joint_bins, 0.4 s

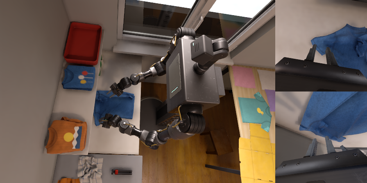R joints 2 -2 -24 83 -1 -41 149, 515 -41 104, 62 32 -72, -71 61 -34, 28. L joints 12 13 -31 75 -6 -46 30, 559 183 71, 56 -10 -82, -17 -99 1, 32. Torso joints 945. Base. Camera 443 387 1434, -12 -34 -93, -99 -4 14

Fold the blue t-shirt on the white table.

128 128 128 128 128 128 128 65 153 114 133 80 136 137 130 74 128 128 128 128
